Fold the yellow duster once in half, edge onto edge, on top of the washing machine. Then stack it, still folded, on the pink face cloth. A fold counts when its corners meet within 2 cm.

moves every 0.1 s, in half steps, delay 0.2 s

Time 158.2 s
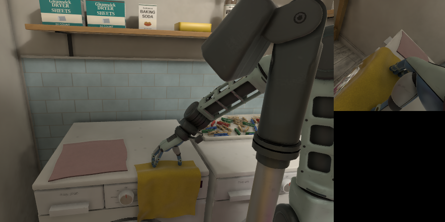C518 R505608420498600500402498482080t513493603i518589604m504590605r489590602l476588586e593503368

hold
hold
Rt501501500
hold
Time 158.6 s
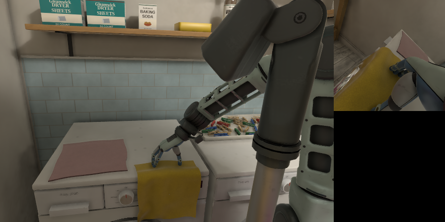C518 R505608420498600500402498482080t513493603i518589604m504590605r489590602l476588586e593503368

hold
hold
hold
Rt500501500m501496501
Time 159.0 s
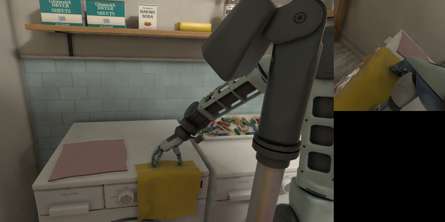C518 R505608420498600500402498482080t514493603i518589604m504590605r489590602l476588586e593503368

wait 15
Rm501497501
hold
R500506503
R500506510
R499506519t499501500m500497501
R496506526m498497501
